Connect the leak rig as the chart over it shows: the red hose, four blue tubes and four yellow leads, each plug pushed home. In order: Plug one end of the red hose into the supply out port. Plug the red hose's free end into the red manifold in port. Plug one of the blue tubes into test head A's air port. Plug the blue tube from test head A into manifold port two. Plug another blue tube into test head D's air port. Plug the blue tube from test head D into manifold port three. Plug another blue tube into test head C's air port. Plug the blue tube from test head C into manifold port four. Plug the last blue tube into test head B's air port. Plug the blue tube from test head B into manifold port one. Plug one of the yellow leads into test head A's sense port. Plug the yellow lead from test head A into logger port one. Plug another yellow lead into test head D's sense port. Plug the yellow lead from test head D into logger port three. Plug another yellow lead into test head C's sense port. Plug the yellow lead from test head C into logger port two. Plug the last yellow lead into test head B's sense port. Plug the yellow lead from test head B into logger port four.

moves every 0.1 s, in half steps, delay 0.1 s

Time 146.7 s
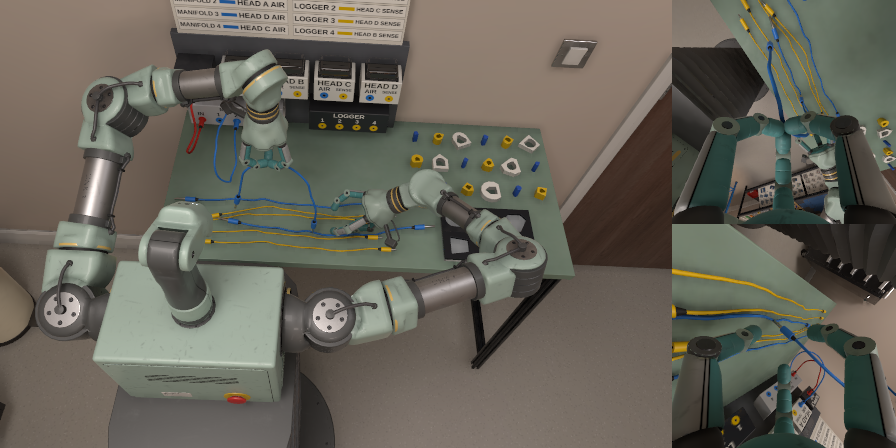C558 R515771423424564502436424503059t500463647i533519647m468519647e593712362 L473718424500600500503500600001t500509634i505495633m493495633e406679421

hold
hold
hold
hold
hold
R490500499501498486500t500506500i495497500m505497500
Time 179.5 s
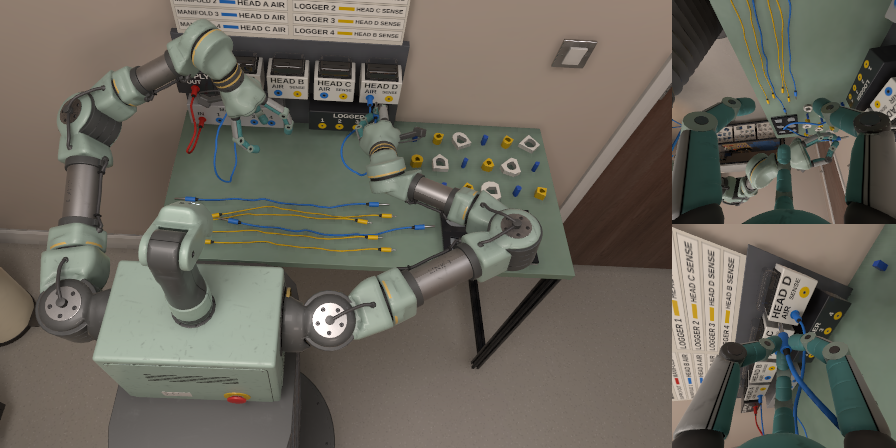C558 R532731472498528596480594472008t500489646i512507646m490505646e589703371 L469715443541591497471516594074t500545646i539478646m461478647e388694426

R392504501502500496500 L370498467508524517500
R385504499 L370500469508524517500e409488471
R381504498e418482605 L368500471508524517500
R381502500500500498500e408482602 L368500471508524517500
R383502500e401488596 L368498471508524517500
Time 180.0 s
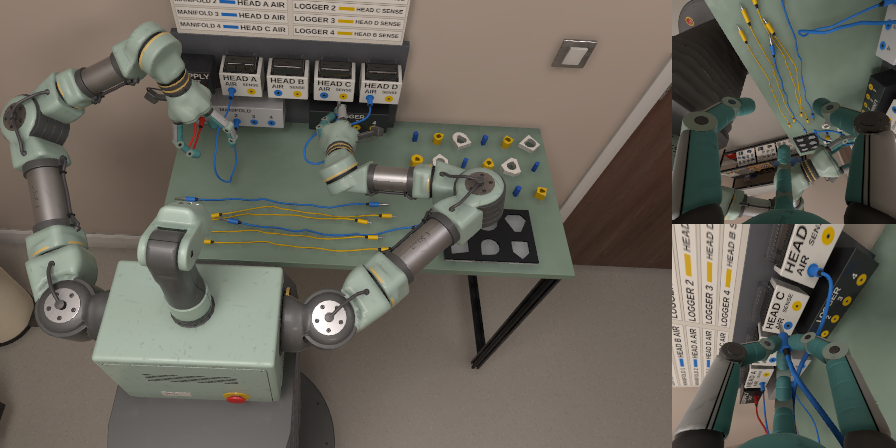C558 R508732473499527596482595473008t500489646i512507646m490505646e576700392 L441715437529596497487507599074t500545646i539478646m461478647e366690420

R385502499e398492589 L370498469510524517500
R387504499500500498500 L378498470510522515500
R388504501 L415500476505516512500
R388504501502500498500 L456500486
R390506503502500498500
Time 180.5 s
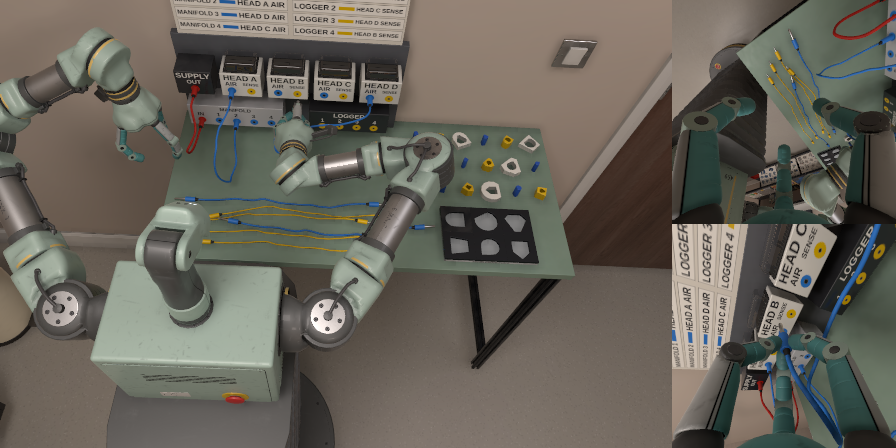C558 R483733473499527596484595473008t500489646i512507646m491505646e554698411 L415715432518598500502500600074t500545646i539478646m461478647e346687409

R394512505
R406530503500500496500e394520543
R418548504502500496500e405534536
R436574502502500496500
R452594505502500496500
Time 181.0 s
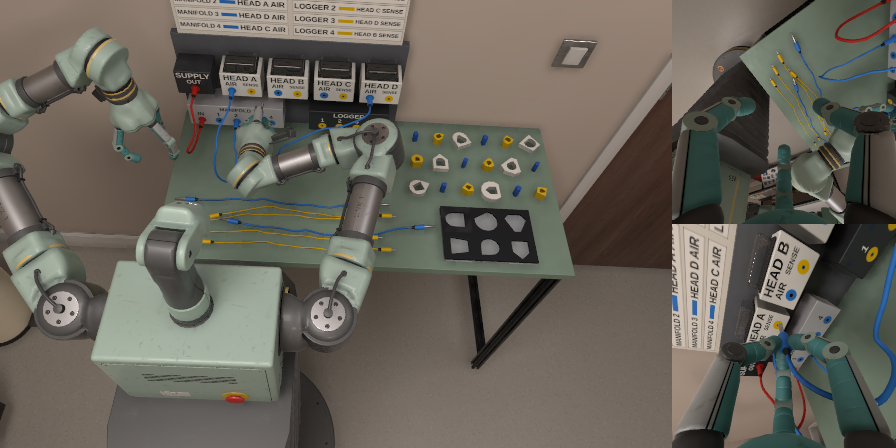C558 R463738475500527596486595473008t500489646i513507646m491505646e531701422 L415716432517598499503501600074t500545646i539478646m461478647e346687408

R467608507502500496500
R475610515502500496500
R482602524502500496500e456566506
R487590533502500496500e462548504
R494574545e468534501
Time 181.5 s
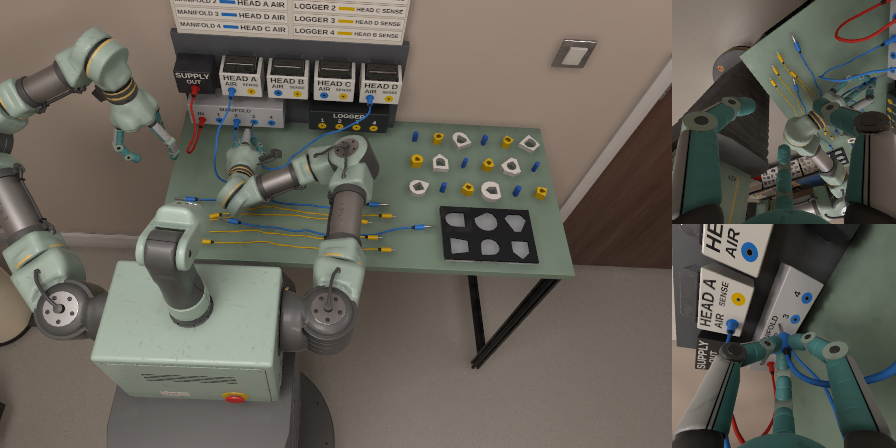C558 R454763479501526597489596475008t500489646i513507646m491505646e519718426 L415716432517598499502501600074t500545646i539478646m461478647e346687408

R497560549e476526500
R502536536e484510502
R502516518e490508501
Re496502500
hold
